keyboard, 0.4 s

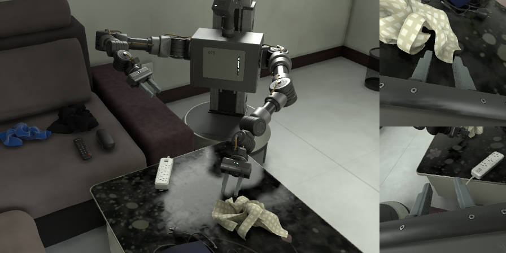R -152 795 1543, 71 47 -53, -60 -1 -80, 40. L 149 987 1119, -30 49 -82, -94 0 34, 39. Camera 1026, 0 53 85, 100 0 0

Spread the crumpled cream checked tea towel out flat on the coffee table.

L> f16 s20 x2
